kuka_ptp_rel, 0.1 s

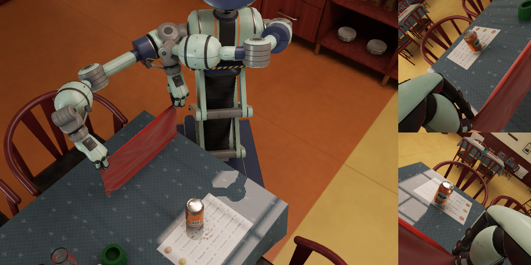R joints 73 63 -44 67 97 -88 -43, 579 -489 221, -1 1 -100, 71 71 0, 0, tips 16 38 126, 26 46 124, 8 49 126, -10 43 56. L joints 116 -23 -89 89 96 -100 135, 312 -224 220, -17 -8 -98, -89 -42 19, 0, tips 16 -44 122, 24 -55 125, 5 -49 123, -10 -43 55. Torso joints 293. Camera 1411 -251 1384, -63 7 -78, 10 99 1

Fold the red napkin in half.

L: GRIP(0.1)
